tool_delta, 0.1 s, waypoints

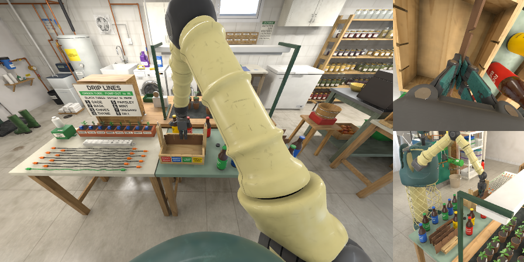R -89 597 688, 1 100 1, 3 -1 100, 2. Base. Camera 1515, 0 62 78, 100 0 0

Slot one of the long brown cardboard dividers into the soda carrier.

R497499526500500500498 B500500500
